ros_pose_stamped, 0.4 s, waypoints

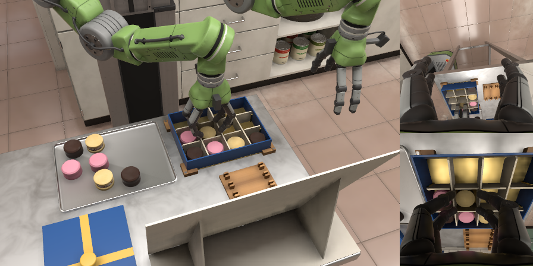R 401 108 935, 0 0 -100, -5 100 0, 38, tips 18 -27 146, 18 27 146, -18 27 146, -18 -27 146. L 448 401 1034, 0 0 -100, 99 -13 0, 126, tips 19 73 147, 18 -74 146, -18 -74 146, -18 74 146. Base. Camera 1014 -100 1630, -64 19 -75, 28 96 1
right_pose: {position: {x: 0.4013, y: 0.1083, z: 0.9345}, orientation: {x: -0.027, y: 1.000, z: -0.002, w: 0.002}}
right_gripper: {position: 0.0378}
right_thumb: {thumb_x: 0.0184, thumb_y: -0.0271, thumb_z: 0.1464}
right_index: {index_x: 0.0184, index_y: 0.0267, index_z: 0.1464}
right_middle: {middle_x: -0.0184, middle_y: 0.0270, middle_z: 0.1462}
right_ring: {ring_x: -0.0184, ring_y: -0.0271, ring_z: 0.1464}
left_pose: {position: {x: 0.4475, y: 0.4009, z: 1.0344}, orientation: {x: -0.750, y: -0.661, z: -0.001, w: 0.001}}
left_gripper: {position: 0.1261}
left_thumb: {thumb_x: 0.0187, thumb_y: 0.0735, thumb_z: 0.1467}
left_index: {index_x: 0.0184, index_y: -0.0739, index_z: 0.1464}
left_middle: {middle_x: -0.0184, middle_y: -0.0743, middle_z: 0.1463}
left_ring: {ring_x: -0.0184, ring_y: 0.0742, ring_z: 0.1463}
base: {forward: 0.0000, left: 0.0000, turn_left: 0.000}

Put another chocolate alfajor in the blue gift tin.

right_pose: {position: {x: 0.4094, y: 0.0850, z: 0.9484}, orientation: {x: -0.023, y: 1.000, z: -0.002, w: 0.001}}
right_gripper: {position: 0.0245}
right_thumb: {thumb_x: 0.0184, thumb_y: -0.0199, thumb_z: 0.1444}
right_index: {index_x: 0.0184, index_y: 0.0161, index_z: 0.1434}
right_middle: {middle_x: -0.0184, middle_y: 0.0171, middle_z: 0.1433}
right_ring: {ring_x: -0.0184, ring_y: -0.0163, ring_z: 0.1434}
left_index: {index_x: 0.0184, index_y: -0.0736, index_z: 0.1464}
left_middle: {middle_x: -0.0184, middle_y: -0.0745, middle_z: 0.1462}
left_ring: {ring_x: -0.0184, ring_y: 0.0743, ring_z: 0.1461}
base: {forward: -0.0001, left: 0.0000, turn_left: 0.000}
